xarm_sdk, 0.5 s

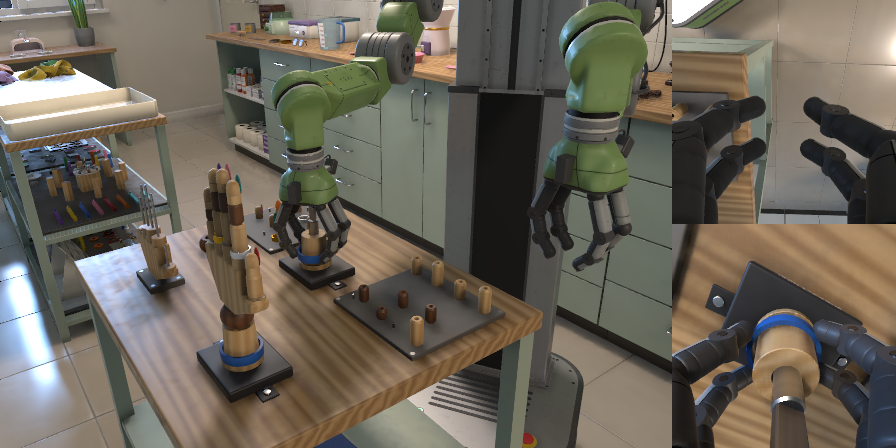R 454 -219 824, -2 1 -100, 2 100 1, 42, tips 19 -29 146, 18 29 146, -18 29 146, -18 -29 146. L 505 193 918, 0 -1 -100, 50 87 -1, 27, tips 19 22 147, 18 -22 147, -18 -22 147, -18 22 147. Base. Camera 1244 228 1269, -82 -41 -40, -43 90 -5
right.set_servo_cartesian([454.2, -218.5, 824.4, 179.5, -1.2, 179.0])
right.set_gripper_position(282)
right.move_thumb(19.1, -28.8, 146.1)
right.move_index(18.4, 29.1, 146.3)
right.move_middle(-18.4, 28.7, 146.3)
right.move_ring(-18.4, -29.1, 146.4)
left.set_servo_cartesian([505.3, 192.6, 917.5, -179.6, 0.1, 150.1])
left.set_gripper_position(184)
left.move_thumb(18.8, 21.6, 146.6)
left.move_index(18.4, -21.7, 146.6)
left.move_middle(-18.4, -21.9, 146.5)
left.move_ring(-18.4, 21.6, 146.5)
base.move(0.0, 0.0, 0.0)

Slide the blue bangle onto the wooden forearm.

right.set_servo_cartesian([453.7, -218.1, 818.2, 179.5, -0.9, 179.1])
right.set_gripper_position(381)
right.move_thumb(19.2, -37.6, 146.1)
right.move_index(18.4, 37.8, 146.4)
right.move_middle(-18.4, 38.3, 146.3)
right.move_ring(-18.4, -38.7, 146.4)
left.set_servo_cartesian([505.1, 192.7, 917.6, -179.6, 0.1, 150.1])
left.set_gripper_position(185)
left.move_thumb(18.8, 21.3, 146.5)
left.move_index(18.4, -22.0, 146.7)
left.move_middle(-18.4, -22.2, 146.1)
left.move_ring(-18.4, 21.3, 146.5)
base.move(-0.1, 0.2, 0.0)
